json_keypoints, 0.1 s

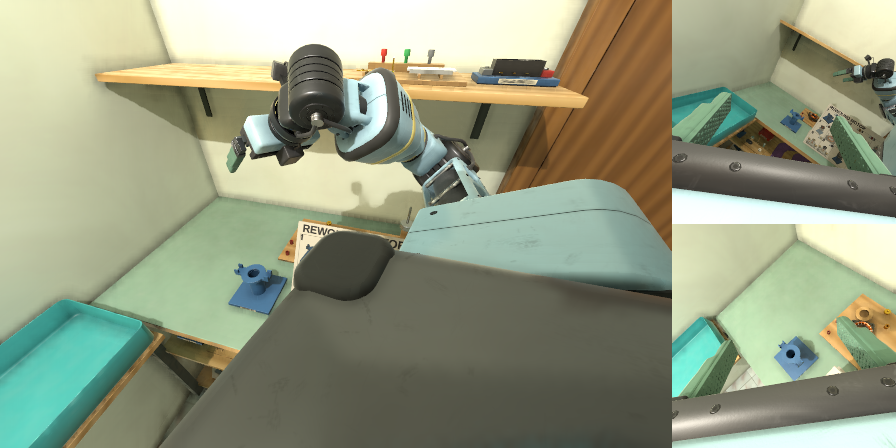R 424 -394 436, 74 -17 -65, -31 -94 -10, 110. L 274 349 471, 62 -78 -7, -75 -62 21, 110. Base. Head -61 39. Camera 85 -75 631, 38 -68 -63, -87 -49 0
{"right": {"points": [335.7, -373.4, 514.5, 444.3, -332.6, 442.7, 403.7, -455.4, 429.2]}, "left": {"points": [198.7, 442.7, 478.6, 224.5, 308.9, 484.5, 322.6, 389.7, 457.0]}, "base": [0.0, 0.0, 0.000], "head": [-1.063, 0.676]}

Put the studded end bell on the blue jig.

{"right": {"points": [344.3, -374.7, 498.4, 452.3, -343.2, 421.1, 400.5, -461.9, 409.7]}, "left": {"points": [198.7, 442.7, 478.3, 224.6, 308.8, 484.2, 322.6, 389.7, 456.7]}, "base": [-0.2, -0.1, 0.000]}
